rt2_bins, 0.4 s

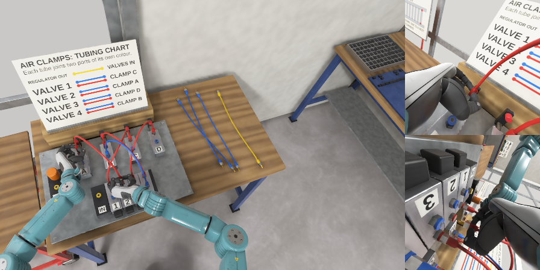R 659 76 103, 89 19 -41, -21 98 0, 2, tips 18 34 106, 19 57 107, 6 45 63. L 796 244 99, 83 -37 -41, -41 -91 0, 2, tips 17 -35 106, 18 -57 108, 6 -46 61. Base. Camera 254 -76 1125, 48 -16 -86, -11 -99 12

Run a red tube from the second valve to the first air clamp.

0 128 128 126 134 128 128 255 128 128 128 128 128 128 128 128 128 128 129 127 124 121 128 255 128 128 128 128 128 128 128 128 129 128 128 128
